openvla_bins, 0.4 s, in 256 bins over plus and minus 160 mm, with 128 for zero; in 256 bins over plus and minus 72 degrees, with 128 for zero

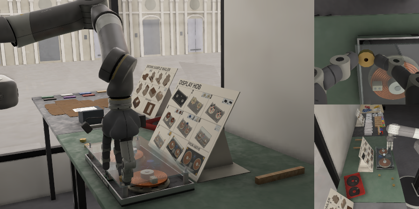R -87 182 952, 4 98 19, -33 -17 93, 23, tips 0 -25 176, 30 94 176, 0 21 177, -30 94 176. Base. Camera 1292, -4 -98 -19

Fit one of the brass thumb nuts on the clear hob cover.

129 128 128 127 109 124 49 128 121 129 128 128 128 128 138 131 128 128 128 128 128 128
